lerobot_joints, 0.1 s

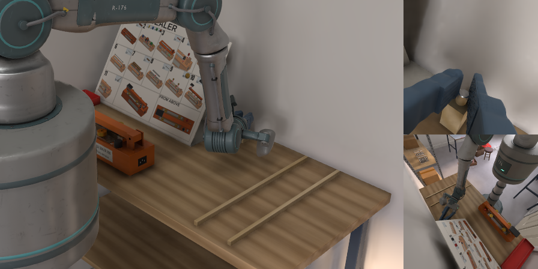R joints -1 91 77 147 66 7, 764 133 66, 83 51 -24, 52 -85 -1, 12. Torso joints 404. Base. Camera -418 -1043 895, 58 67 -47, 77 -64 4
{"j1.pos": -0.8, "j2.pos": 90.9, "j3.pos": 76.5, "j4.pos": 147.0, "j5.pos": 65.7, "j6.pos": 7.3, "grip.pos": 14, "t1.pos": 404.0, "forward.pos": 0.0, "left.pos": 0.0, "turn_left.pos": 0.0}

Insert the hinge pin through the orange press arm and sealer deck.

{"j1.pos": -0.8, "j2.pos": 89.7, "j3.pos": 77.8, "j4.pos": 147.0, "j5.pos": 65.8, "j6.pos": 7.3, "grip.pos": 9, "t1.pos": 404.1, "forward.pos": 0.0, "left.pos": 0.0, "turn_left.pos": 0.0}
